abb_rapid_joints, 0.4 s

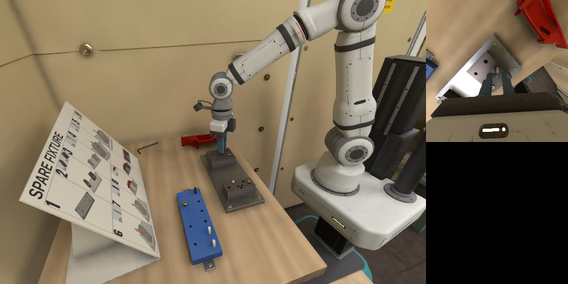R joints 31 10 117 0 54 16, 421 -220 65, -1 1 -100, -73 -68 0, 20. Torso joints 399. Camera 722 318 473, -38 -76 -53, -89 46 -2
MoveAbsJ [31.4,9.7,116.7,0.1,54.2,15.7], vmax, fine, tool0;
g_MoveTo 20.3;
Set_torso [399.4];

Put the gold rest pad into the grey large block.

MoveAbsJ [29.1,8.1,112.6,0.0,59.6,15.5], vmax, fine, tool0;
